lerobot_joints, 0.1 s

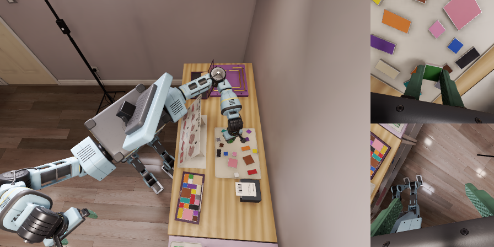R joints 25 134 31 89 138 -111 22, 358 -398 530, 0 0 -100, 0 -100 0, 110. L joints -38 102 50 113 89 -75 13, 416 435 101, 1 -1 -100, -35 -94 0, 28. Torso joints 413. Base. Camera 690 -109 1310, -41 30 -86, 69 72 -7
{"right_j1.pos": 25.0, "right_j2.pos": 133.8, "right_j3.pos": 30.6, "right_j4.pos": 89.2, "right_j5.pos": 137.5, "right_j6.pos": -111.2, "right_j7.pos": 21.5, "right_grip.pos": 100, "left_j1.pos": -37.6, "left_j2.pos": 101.6, "left_j3.pos": 50.3, "left_j4.pos": 113.4, "left_j5.pos": 89.4, "left_j6.pos": -74.9, "left_j7.pos": 12.8, "left_grip.pos": 26, "t1.pos": 412.9, "forward.pos": 0.0, "left.pos": 0.0, "turn_left.pos": 0.0}

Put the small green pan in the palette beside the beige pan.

{"right_j1.pos": 25.0, "right_j2.pos": 133.9, "right_j3.pos": 30.6, "right_j4.pos": 89.2, "right_j5.pos": 137.5, "right_j6.pos": -111.2, "right_j7.pos": 21.5, "right_grip.pos": 100, "left_j1.pos": -32.1, "left_j2.pos": 91.1, "left_j3.pos": 50.8, "left_j4.pos": 116.0, "left_j5.pos": 87.2, "left_j6.pos": -83.2, "left_j7.pos": 11.9, "left_grip.pos": 21, "t1.pos": 412.9, "forward.pos": 0.0, "left.pos": 0.1, "turn_left.pos": 0.0}
